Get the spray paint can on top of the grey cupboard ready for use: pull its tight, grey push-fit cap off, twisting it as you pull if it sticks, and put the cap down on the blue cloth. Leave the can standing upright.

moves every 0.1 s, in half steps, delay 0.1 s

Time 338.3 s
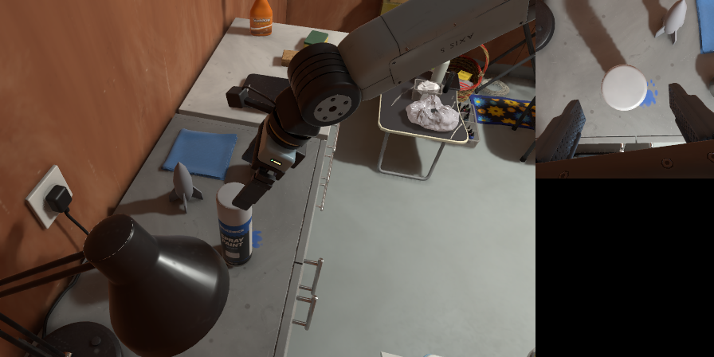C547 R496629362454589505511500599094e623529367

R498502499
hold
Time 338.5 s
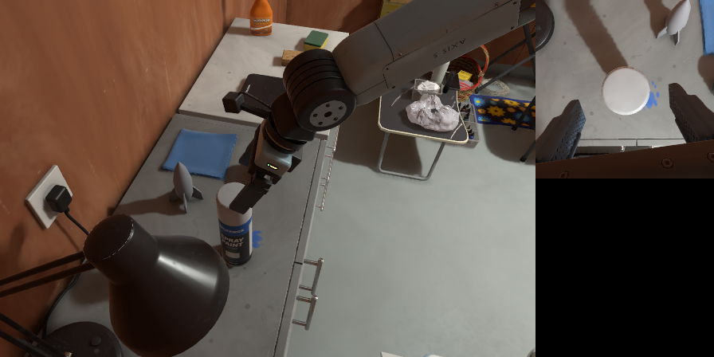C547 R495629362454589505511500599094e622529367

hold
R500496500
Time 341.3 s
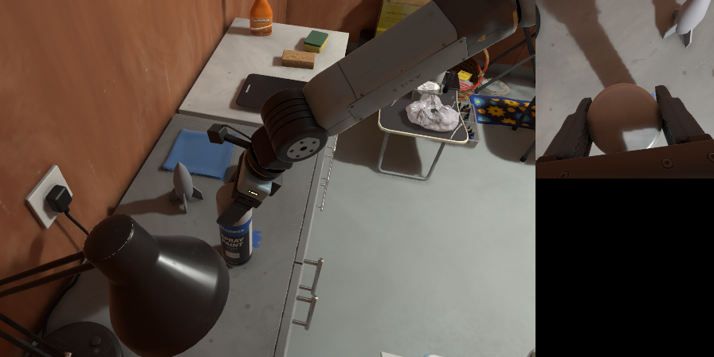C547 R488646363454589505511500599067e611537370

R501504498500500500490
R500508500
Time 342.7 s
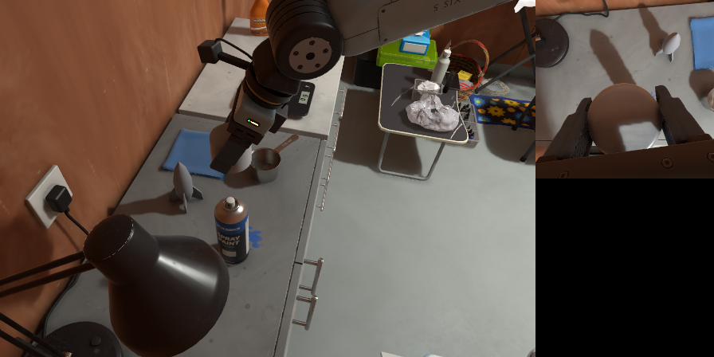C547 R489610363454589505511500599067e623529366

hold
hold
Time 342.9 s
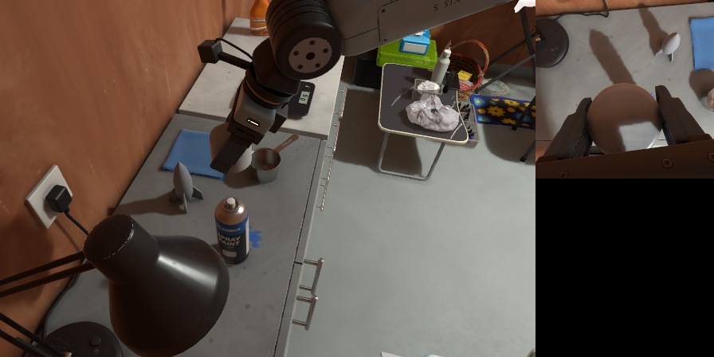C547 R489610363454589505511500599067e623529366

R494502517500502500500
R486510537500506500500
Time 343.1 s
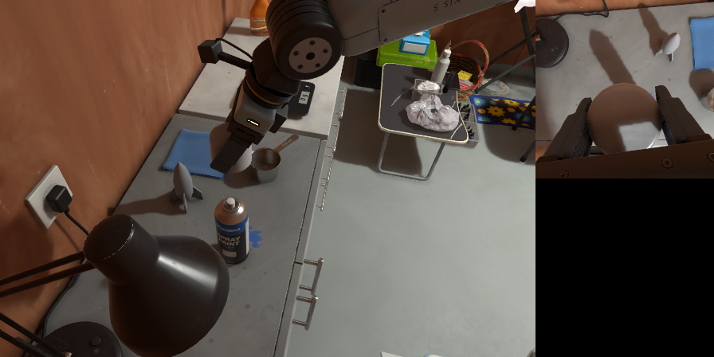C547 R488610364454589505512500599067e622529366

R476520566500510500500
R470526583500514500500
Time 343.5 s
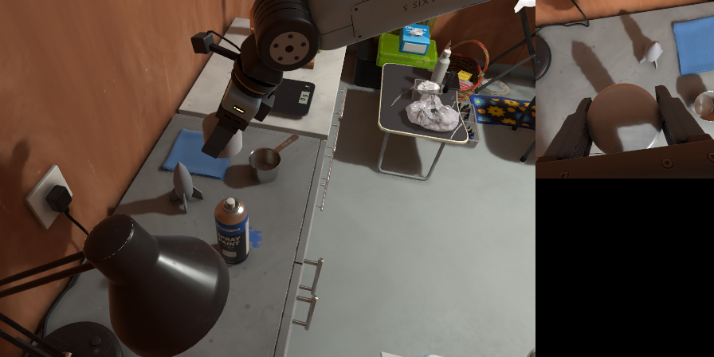C547 R483616381455589509521500598067e616536373

R467532601501516503500
R467532601500516500500
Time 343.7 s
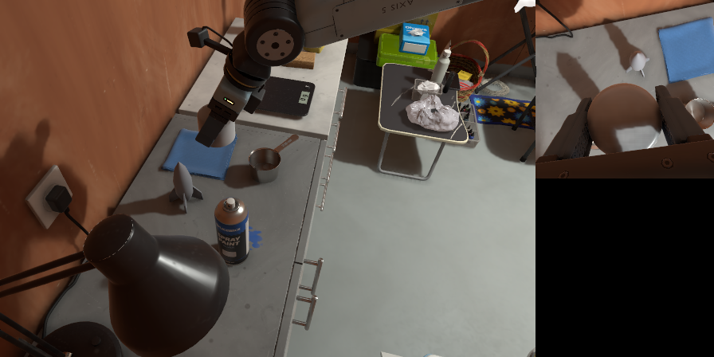C547 R479619392455588512526500597067e613540377

R467532601500516500500
R466532603502516501500
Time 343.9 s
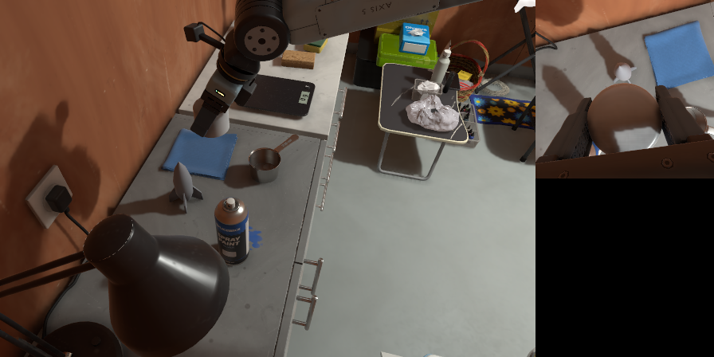C547 R476623402456589514532501595067e609546381

R467536599502516501500
R467542594502516501500e455556521
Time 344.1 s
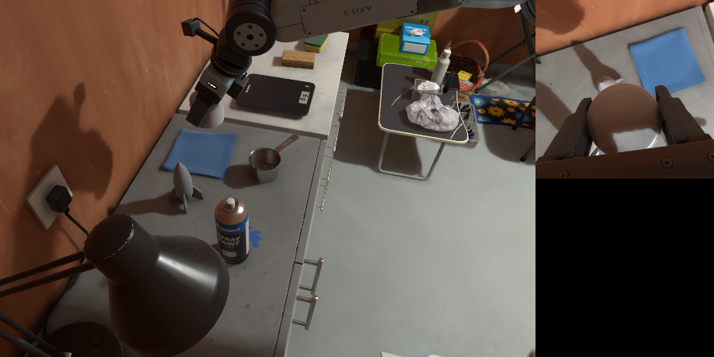C547 R472627413457589517537500593067e605552384

R470552591502516501500e454558518
R473562582502516501500
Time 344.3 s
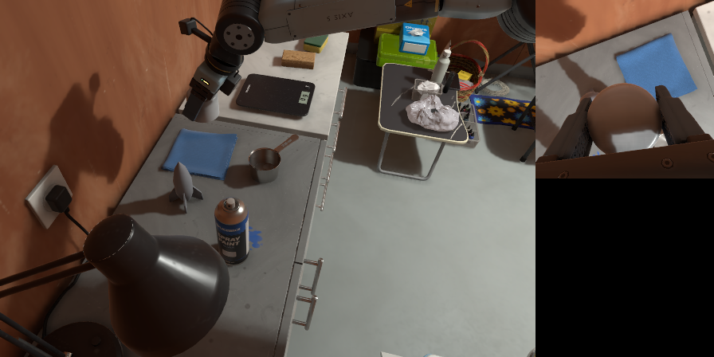C547 R469633422458589520542500591067e600558386

R477576570500516500500
R480586561500516500500
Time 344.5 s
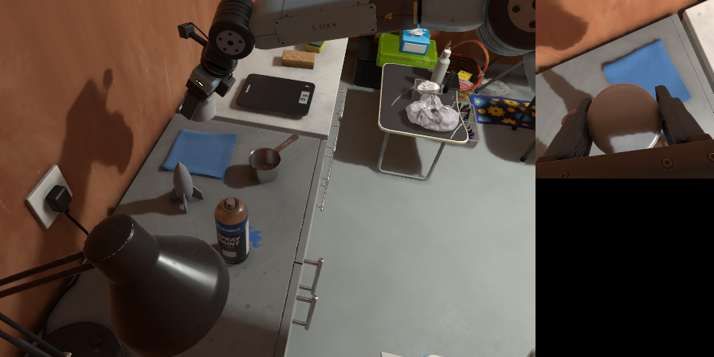C547 R467641430459589522547500588067e595565388

R484596547502514501500
R488598536501512503500
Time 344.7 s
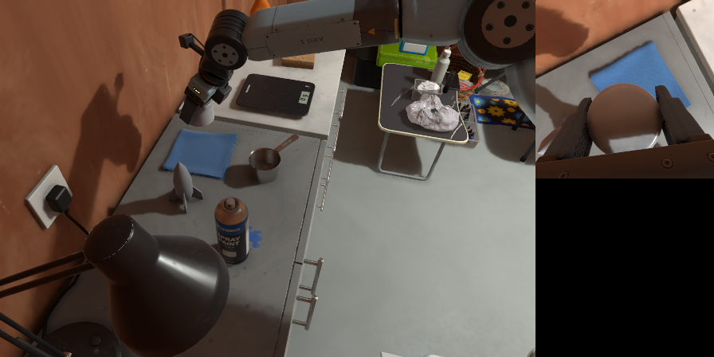C547 R465651436461589524552500585067e591572390

R491592527
R491580520
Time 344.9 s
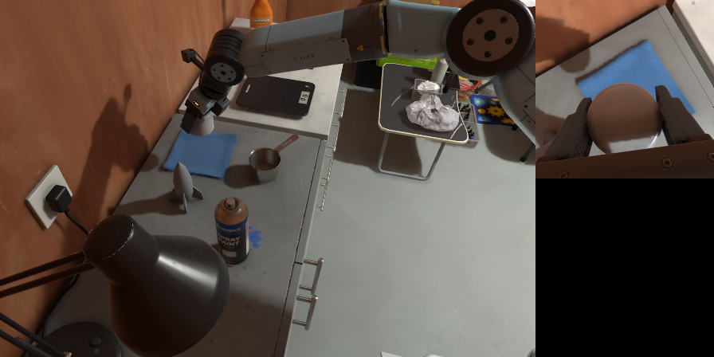C547 R464661439461589525554500584067e589578392

R496558513
R497538508
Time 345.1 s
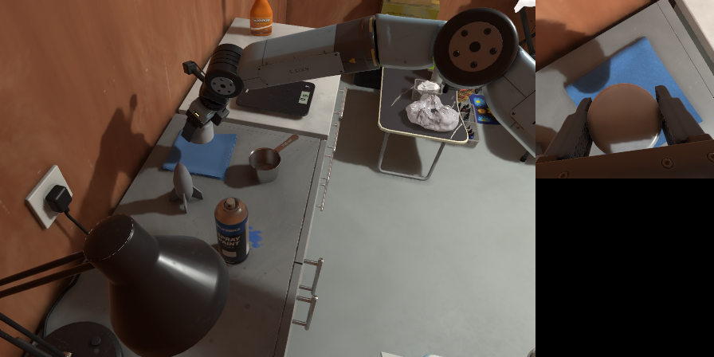C547 R463669441461588525554500584067e587583393

R499514502
R498504499
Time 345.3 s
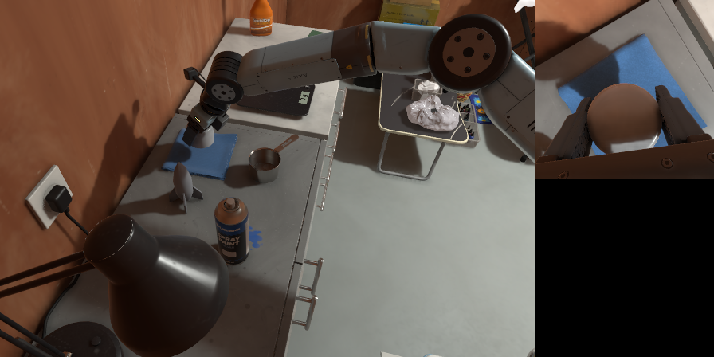C547 R463671441461588525554500584067e587584393

hold
hold
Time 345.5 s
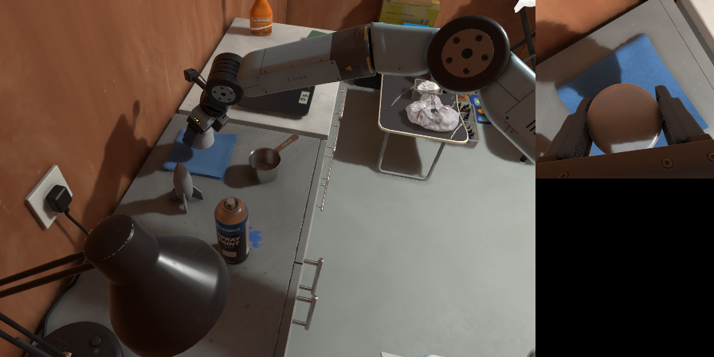C547 R463671441461588525554500584067e587584393

hold
R501500498
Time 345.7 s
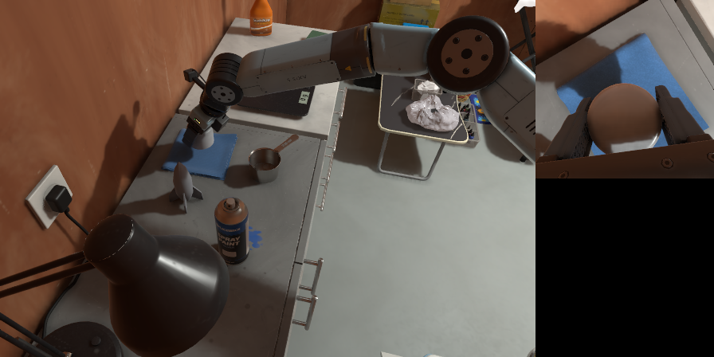C547 R463671441461588525554500584067e587584393

R501504498
R500514500
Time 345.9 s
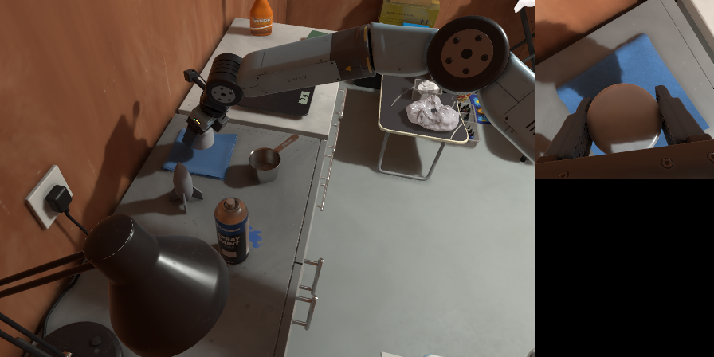C547 R463672441461588525554500584067e587585394

R500520500e491508495
R501526498e491508495
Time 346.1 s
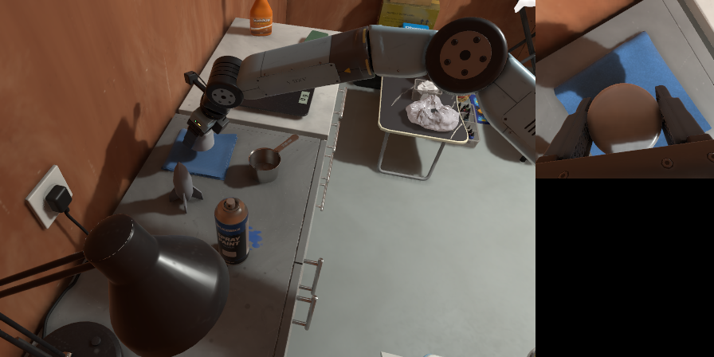C547 R463674441461588525554501584067e586586393

R501524498e492510499
R500522500e495514503
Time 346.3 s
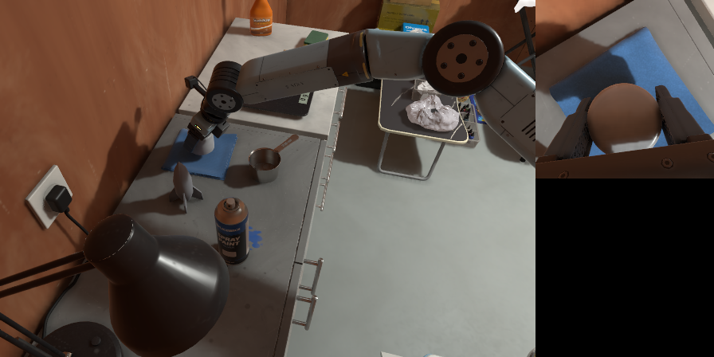C547 R463677441461588525554500584067e585587393

R500516500
R500510500
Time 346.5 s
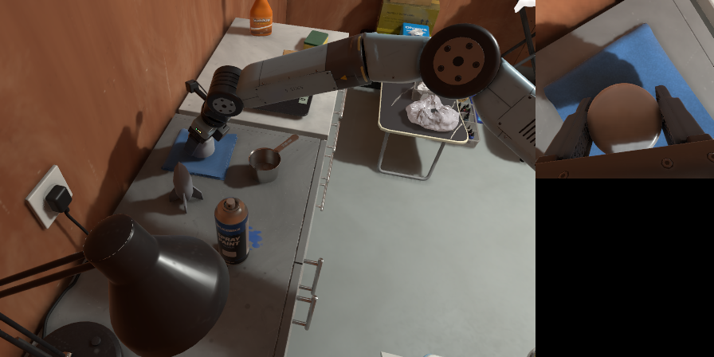C547 R463679441461588525554500584067e585588393

R501506498
R501502498
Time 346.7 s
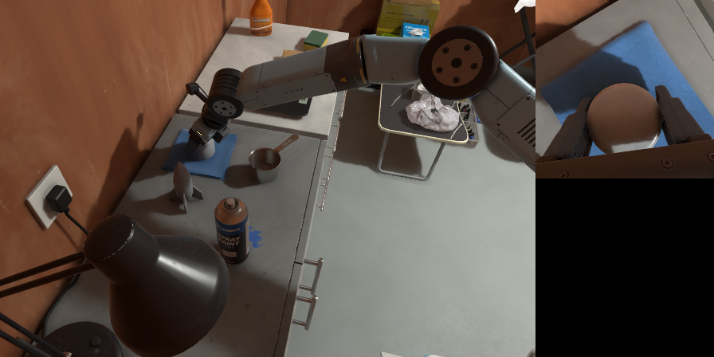C547 R463680441461588525554500584067e585588394

hold
hold
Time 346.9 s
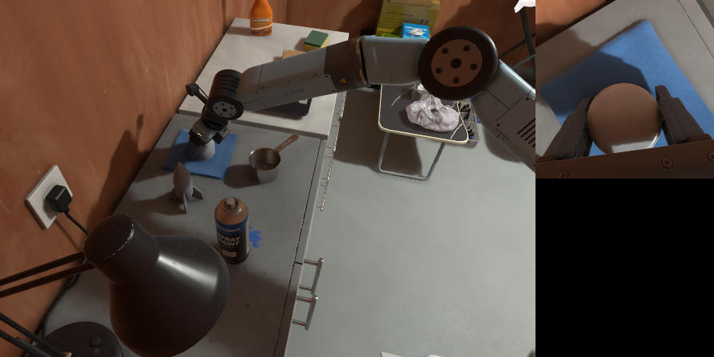C547 R463681441461588525554500584067e585588394

hold
R500496500501500498523
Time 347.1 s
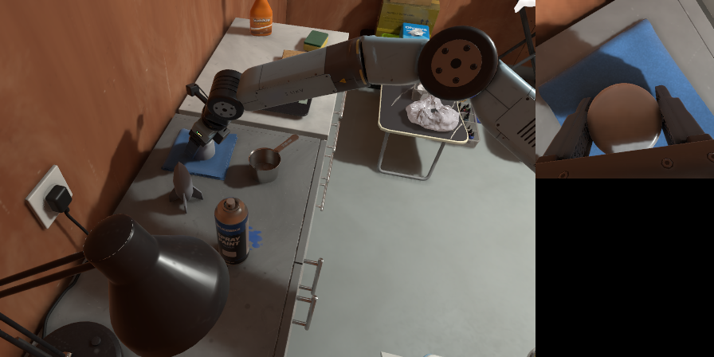C547 R463681441461588525554500584067e585588394

hold
hold
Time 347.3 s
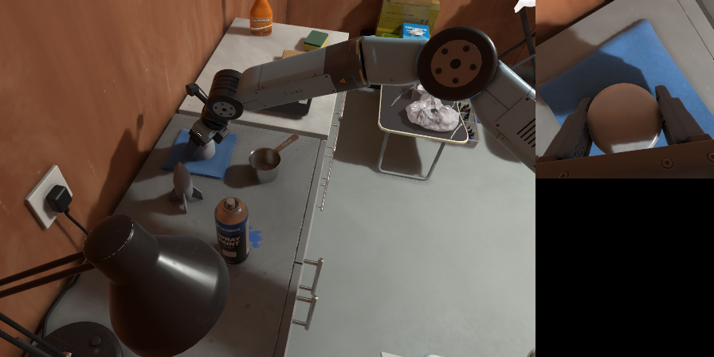C547 R463681441461589525554500584070e584589393

hold
hold
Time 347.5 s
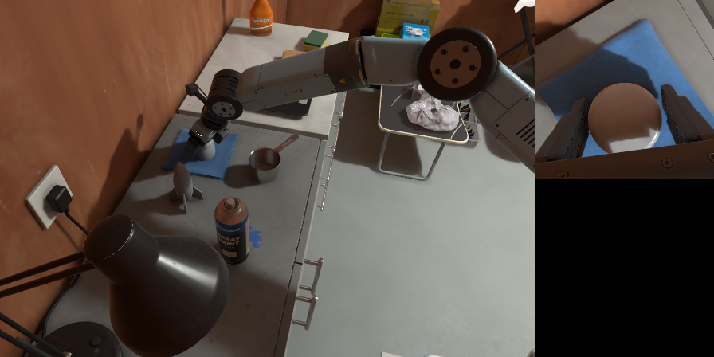C547 R463681441461589525554500584088e584589393

hold
R503486497
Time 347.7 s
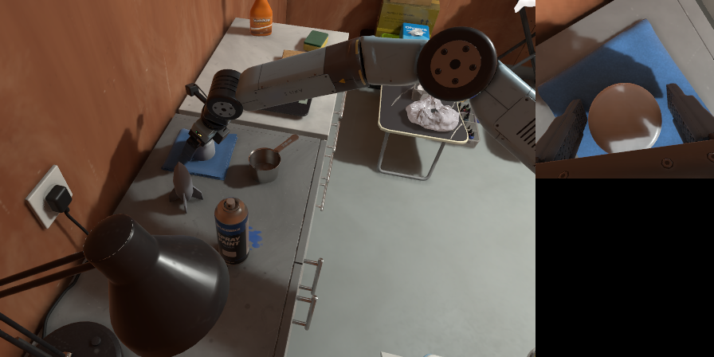C547 R463681441461589525554500584090e584589393

R511470491
R522446484
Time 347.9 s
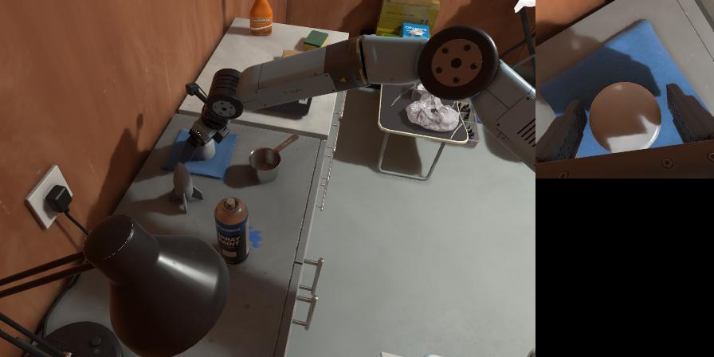C547 R464678440461589525554500584090e585586393

R535422478
R542404474
